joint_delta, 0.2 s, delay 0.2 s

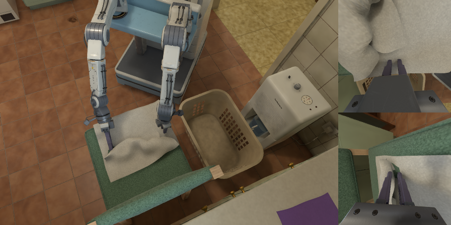R joints -18 76 65 -60 -15 -43, 942 80 510, 61 42 -67, -55 -38 -74, 16. L joints 13 58 90 0 32 -58, 751 292 500, 0 0 -100, -71 -71 0, 16. Torso joints 429. Camera 1167 431 1606, -42 -12 -90, -36 93 4

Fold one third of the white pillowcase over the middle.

R500501500498500501501 L500504500498496502501
